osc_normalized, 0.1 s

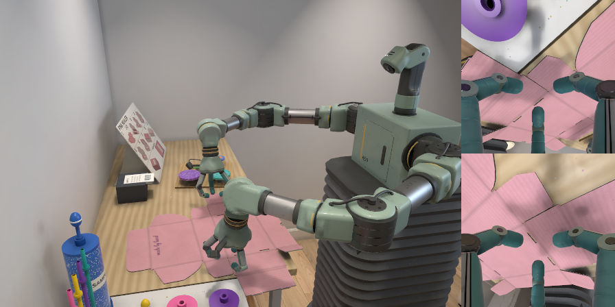R 607 -174 60, -2 28 -96, -86 -50 -13, 43, tips 0 -29 132, 25 14 132, -26 15 132. L 610 179 61, 8 -26 -96, 98 -14 12, 44, tips 0 30 133, 26 -15 133, -26 -15 133. Base. Camera 726 923 677, -15 -91 -38, -99 17 -1

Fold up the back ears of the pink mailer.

[0.029, 0.001, -0.054, 0.000, 0.000, 0.000, 0.40, 0.000, 0.000, 0.000, 0.000, 0.000, 0.000, 0.000, 0.000, 0.000, 0.039, 0.009, -0.055, 0.002, 0.002, 0.065, 0.38, 0.000, 0.000, 0.000, 0.000, 0.000, 0.000, 0.000, 0.000, 0.000, 0.000, 0.000, 0.000]
